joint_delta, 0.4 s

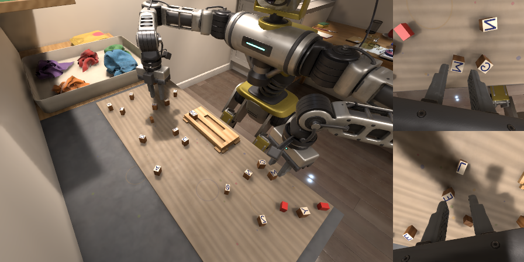R joints 96 55 -94 117 -87 89 -151, 389 -211 85, 0 0 -100, -54 84 0, 31. L joints 85 83 -86 141 89 -89 -139, 277 282 68, 0 -1 -100, -29 -96 0, 30. Torso joints 328. Base. Camera 640 348 513, -43 -53 -73, -78 62 2

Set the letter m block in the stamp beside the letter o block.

R484521501477487495308500 B500500500
